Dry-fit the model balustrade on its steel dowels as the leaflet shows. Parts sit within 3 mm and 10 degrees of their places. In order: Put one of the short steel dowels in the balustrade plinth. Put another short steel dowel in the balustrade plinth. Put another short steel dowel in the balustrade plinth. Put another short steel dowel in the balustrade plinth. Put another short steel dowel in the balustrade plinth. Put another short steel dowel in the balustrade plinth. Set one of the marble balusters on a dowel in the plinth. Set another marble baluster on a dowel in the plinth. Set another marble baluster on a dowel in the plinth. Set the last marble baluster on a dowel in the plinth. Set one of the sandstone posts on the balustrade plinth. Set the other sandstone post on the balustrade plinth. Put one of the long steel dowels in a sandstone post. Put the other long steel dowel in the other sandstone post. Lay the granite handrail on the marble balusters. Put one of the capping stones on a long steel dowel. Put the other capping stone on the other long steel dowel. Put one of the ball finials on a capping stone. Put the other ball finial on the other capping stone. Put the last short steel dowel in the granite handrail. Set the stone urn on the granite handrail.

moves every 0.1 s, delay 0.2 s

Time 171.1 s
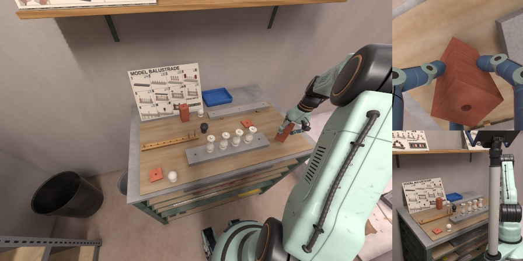C549 R622637368499600501420499561044t500475645i530516646m472514646e580531304 E486550

R498488500501490501500
R498487500501490501500i478494492
R497487499500489502500m523495491
R496488499500488502500m523496491
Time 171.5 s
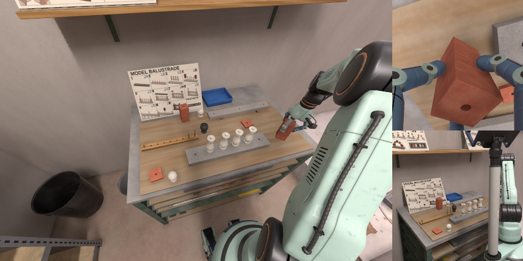C549 R621633368497600501413497549044t500475645i530516646m472514646e580531303 E486550

R494489499501488501500t500506497
R489489499501487501500
R485490498501485501500
R480492498500484501500t499505498i477495492
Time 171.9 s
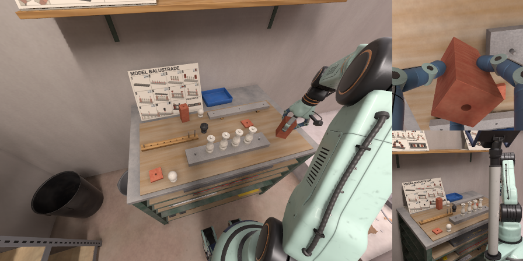C549 R619628367495600501406495533044t500476645i530516646m472515646e579529301 E486550

R475495497500483501500m522496492
R470497497500482501500
R469498497500482500500m522497492
R471498498500483500500t499504499
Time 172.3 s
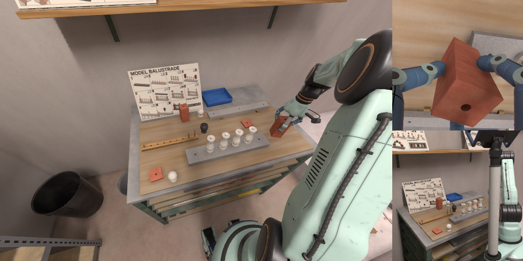C549 R609626366493600500401493509044t500476645i530517646m472515646e574526299 E486550

R473498498500484501500
R477499498500486501500
R481501498500489501500
R486505498500492500500m523497492
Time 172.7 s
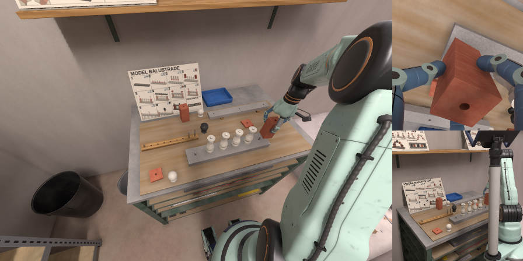C549 R597626366494600498402493483044t500476645i530517646m472515646e569523297 E486550

R491507500500495500500t499503499
R495507500t499503499
R499505500i476496491m523497491
R501503500
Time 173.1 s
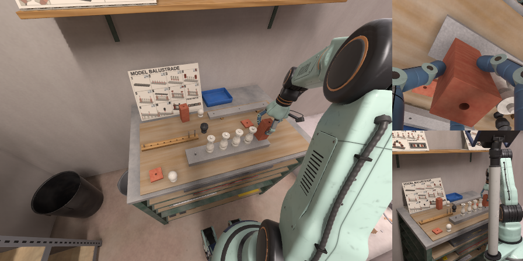C549 R591629365494600497404493473045t500476645i530517646m472515646e566523297 E486550

Rt499503499
Rt499503499
Rt499503499i477495491
Rt499503499
R500498499500500499500t499502499
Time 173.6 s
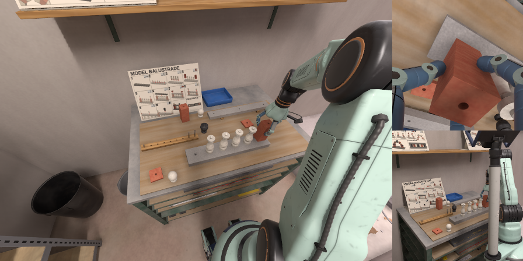C549 R591631365494600497404493473045t500476645i530517646m472515646e567524298 E486550

R500497499501500498500t499502499
R500497499501500498500t499502499
R501498500501500497500t499503499m524497491
R501498500501500497500t499502499
R500498499501500497500t499502499
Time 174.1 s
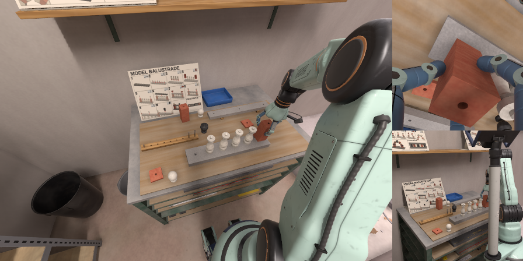C549 R592630365496600498404496473045t500475645i530517646m472515646e566523297 E486550

Rt499502499
R500498500501500498500t499502499
R500498500
hold
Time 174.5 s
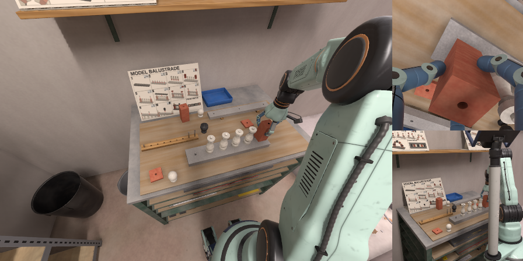C549 R592631365500600500404500473045t500476645i530517646m472516646e565522296 E486550

Rt499502500
Rt499502500
R500498499500501499500
R499499499500501497500t499502499
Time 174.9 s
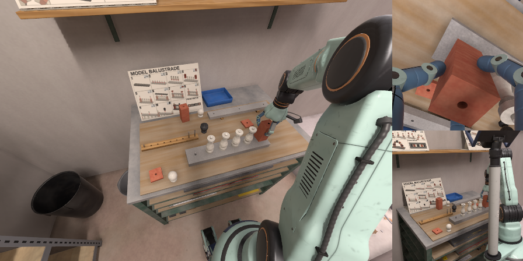C549 R592630365501600500404501473045t500476645i530517646m472516646e565522296 E486550

R498499500501501495500t499502499
R499499500501501496500t499502499
R500500500t499502499
R500501500t499502499
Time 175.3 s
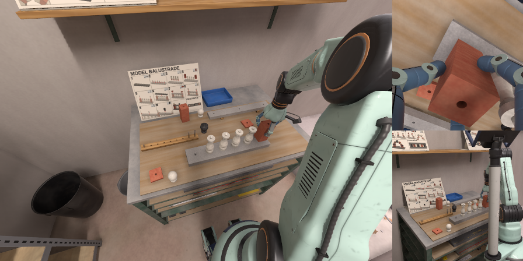C549 R592631365506600501403507475045t500476645i530517646m472516646e563521295 E486550

R500502500t499502499
R500503500
R500504500
R500504500
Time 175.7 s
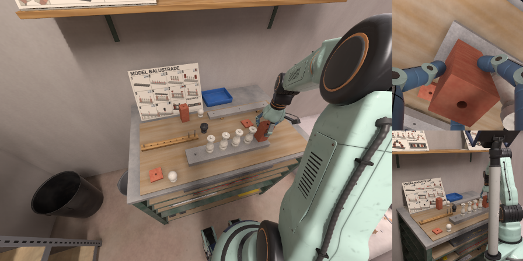C549 R592632365507600501403507475045t500476645i530517646m472516646e563522296 E486550

R500503500
R499502500
R499501500
R500500500
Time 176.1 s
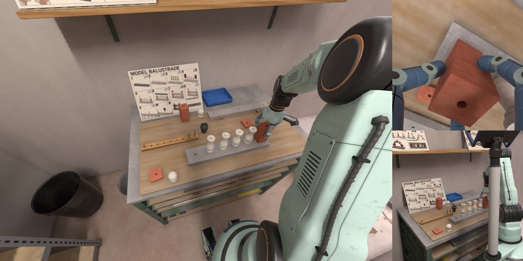C549 R592634365507600501403507475045t500476645i530517646m472516646e564523297 E486550

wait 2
R500501500t500501500i488497497m512497497
Rt500499500i499500500m500499500
Rt500498500i502501500m498501500
Rt500496500i503502500m497503500
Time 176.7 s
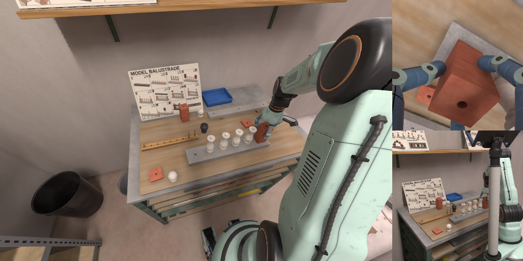C549 R592635366507600501403507475046t500475645i531517646m472516646e564523298 E486550

Rt500486501i508506500m492506500
Rt500483501i512508500m488508500
Rt500486501i507505500m492504500
Rt500492501i501500500
Ri497498500
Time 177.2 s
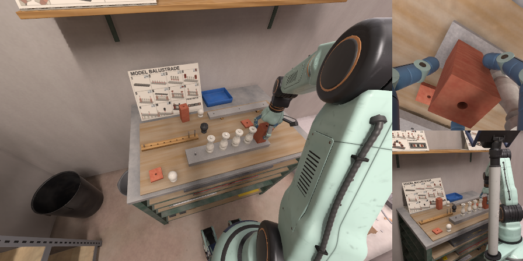C549 R592635365507600501403507475066t500463646i539522647m465521647e564523298 E486550

hold
hold
hold
R500496499
R500490499
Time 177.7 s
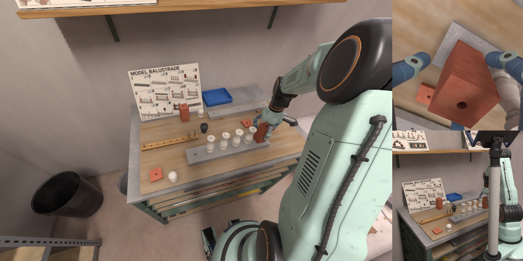C549 R592635365507600501403507475074t500455647i539523647m461522647e564523298 E486550

R500482499
R500475499
R499469499
R497468500500502500500
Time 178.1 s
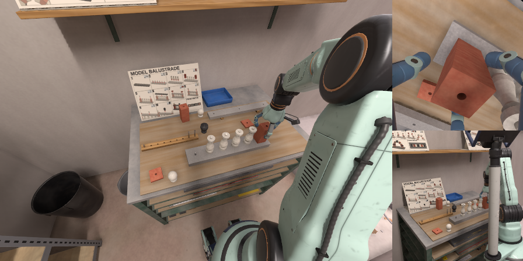C549 R592631365507600501403507475074t500455647i539522647m461522647e563521295 E486550

R492472503501507500500
R487480505501512500500
R483489506501515501500
R482497506501517502500
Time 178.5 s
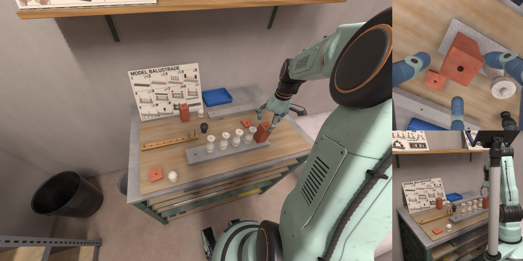C549 R590618365507600502402507479074t500455647i539522647m461522647e561518290 E486550

R481500507501518502500
R481500507501518501500
R481500506502518501500
R480501505502518501500
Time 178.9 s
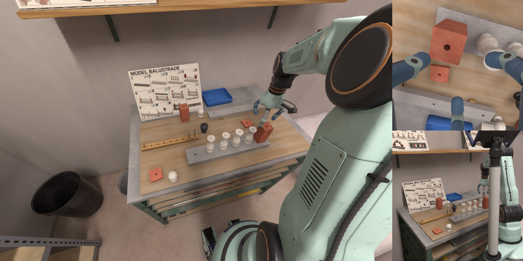C549 R582615368506600502400506504074t500455647i539522647m461522647e559518290 E486550

R480501505501518502500
R480501505501518502500
R480501505501518501500
R480501505501518501500
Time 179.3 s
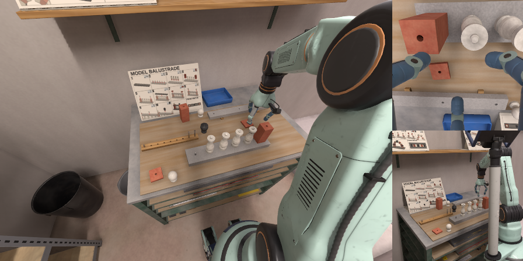C549 R573615371505600502406504535074t500455647i539522647m461522647e556518291 E486550

R480500506502518502500
R480499506502518502500
R481499506501518502500
R481500506501518502500
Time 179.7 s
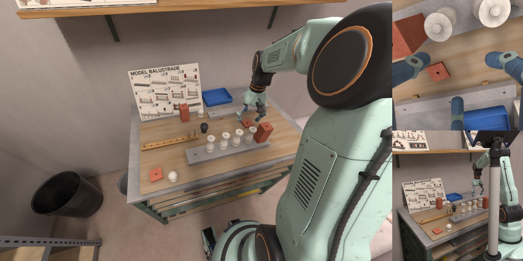C549 R564616373504600503419501559074t500455647i539522647m461522647e554519292 E486550

R480501506501518502500
R480501507501518501500
R480501506501518501500
R480501505501518502500
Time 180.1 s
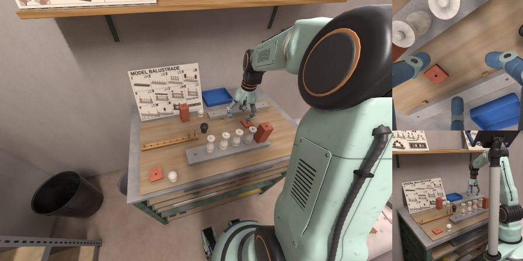C549 R556616376503600504436499577074t500455647i539522647m461522647e552520293 E486550

R481501505501518502500
R481501506501518502500
R480501506501518502500
R481501506500518502500
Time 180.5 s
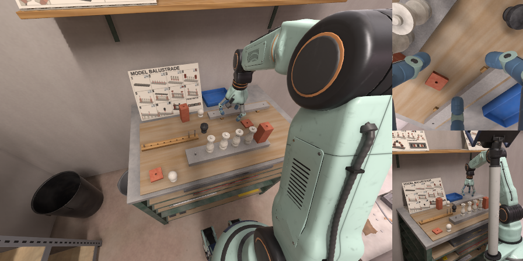C549 R547616378502600504462497593074t500455647i539522647m461522647e549521296 E486550

R481500506500517502500
R480500506501518502500
R479500506501518502500
R479500506501518502500
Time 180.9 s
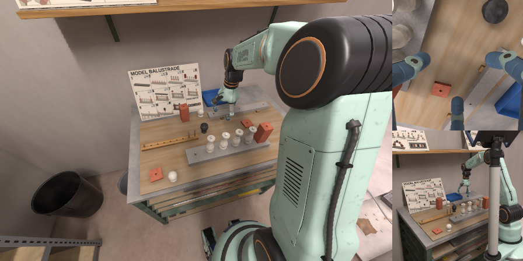C549 R538616381501600505489496599074t500455647i539522647m461522647e547523298 E486550

R479500507500518502500
R480500506500518502500
R481500506501518502500
R480500506501518502500
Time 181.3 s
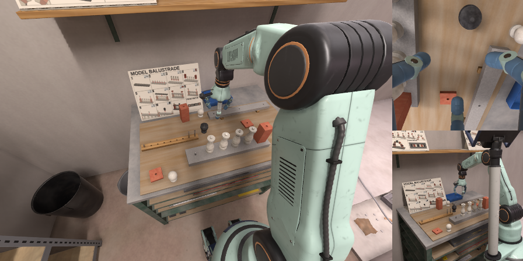C549 R530616384500600505513495599074t500455647i539522647m461522647e545525300 E486550

R479500506500518502500
R478501507500518502500
R477501509500517502500
R476502510500517502500
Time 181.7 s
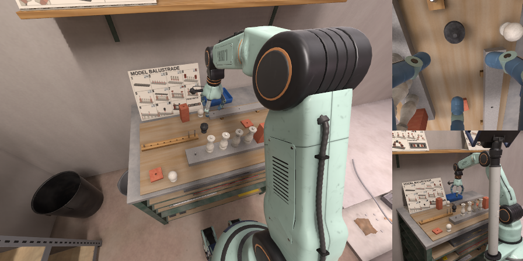C549 R521616386499600506540495591074t500455647i539522647m461522647e541527303 E486550

R474504512500518502500
R473504514500519502500
R470505517500518502500
R468506521500518502500
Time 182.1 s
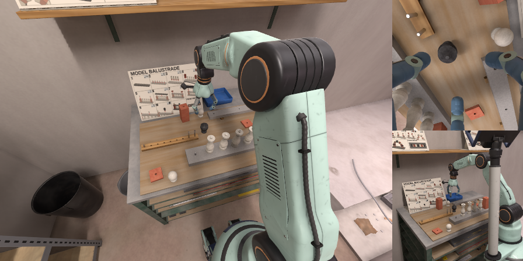C549 R511617391498600506563497578074t500455647i539522647m461522647e537531307 E486550

R464507525500518501500
R463508528500518501500
R465511526500516501500
R470514522500514501500
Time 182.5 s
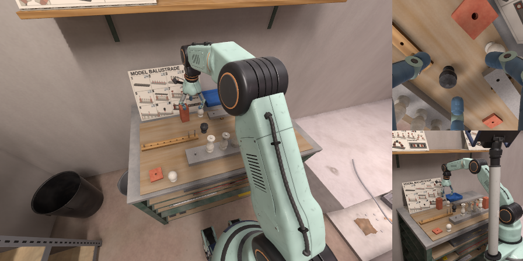C549 R496619400498600506582499557074t500455647i539522647m461522647e529543316 E486550

R480519515499510501500
R491523507499504500500
R497524502498501499500
R499523500498500499500
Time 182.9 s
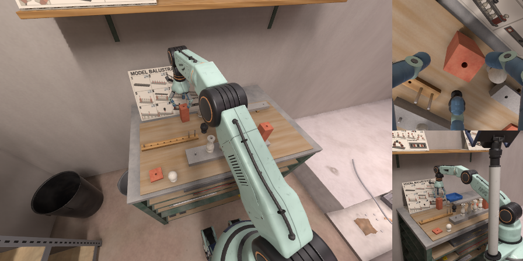C549 R484625409498600505592500539074t500455647i539522647m461522647e521563326 E486550

R499523501498500499500
R500522501
R500518500499500500500
R500510499499500500500
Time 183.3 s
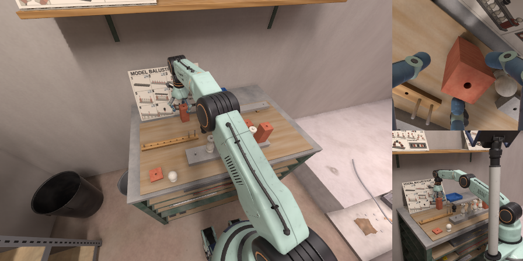C549 R483637410500600501593500538074t500455647i539522647m461522647e519572329 E486550

R499505500
hold
hold
hold
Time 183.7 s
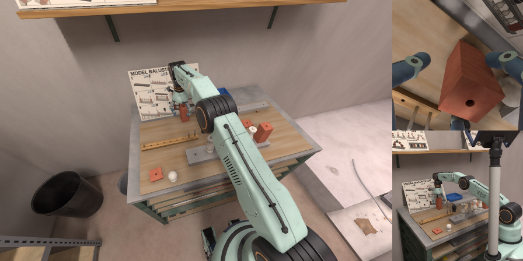C549 R483641409500600500593500538074t500455647i539522647m461522647e519573330 E486550

Rt500505500i496498500m504498500
hold
Rt500506500i496498500m504498500
Rt500506500i496498500m504498500
Rt500506500i496498500m504498500
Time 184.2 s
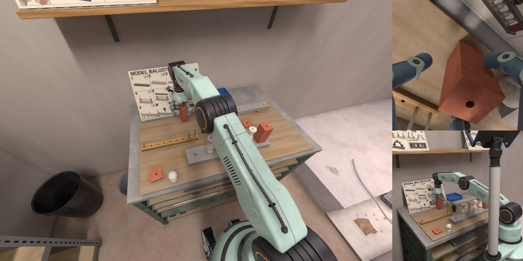C549 R483641409500600500593500538068t500459647i537521647m463521647e519573330 E486550

Rt500506500i496497500m504498500
Rt500506500i496497500m504497500
Rt500506500i496497500m504497500
Rt500506500i495498500m504497500
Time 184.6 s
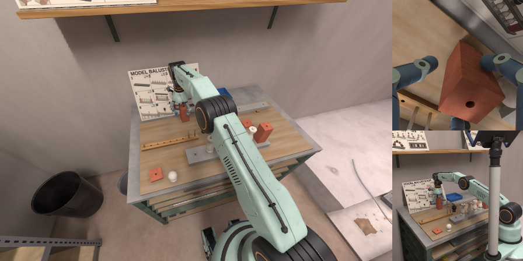C549 R483641409500600500593500538057t500466647i533519647m467519647e519573330 E486550

Rt500506500i500501500m501500500
Rt500506500i500501500
Rt500506500
Rt500506500
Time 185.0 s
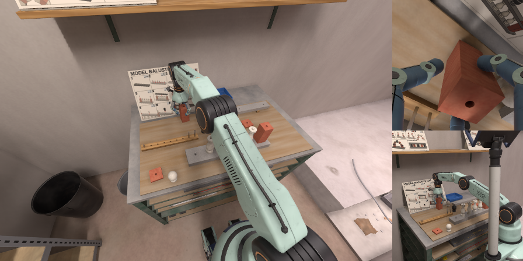C549 R483641409500600500593500538049t500474647i531517647m469517647e519573330 E486550

Rt500506500
Rt500506500
Rt500506500
Rt500506500
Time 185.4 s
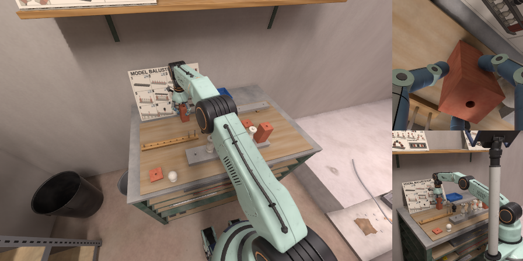C549 R483641409500600500593500538045t500481647i531518647m469518647e519573330 E486550

Rt500503498i495497499m505497499
Rt500505496i490494497m509495497
Rt500508495i487493496m513493496
Rm512494496
Ri489495497m511495497
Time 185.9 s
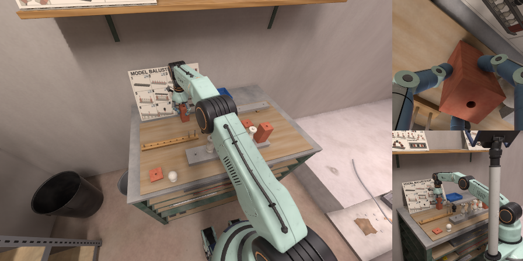C549 R483641409500600500593500538040t500485646i530517647m470516646e519573330 E486550

hold
hold
R501500500
hold
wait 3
